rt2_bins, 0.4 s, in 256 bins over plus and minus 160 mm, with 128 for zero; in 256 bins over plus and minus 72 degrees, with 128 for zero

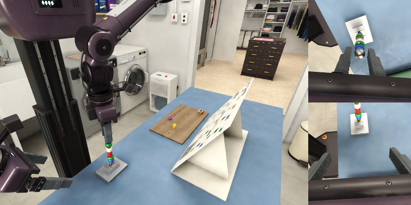R 327 -224 161, 0 67 -74, 100 0 0, 110. L 326 -51 161, 0 0 -100, 91 -40 0, 30. Base. Camera 704 -319 510, -52 72 -47, 81 58 0

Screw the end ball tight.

0 128 128 128 128 128 128 0 129 128 128 128 128 204 186 128 128 128
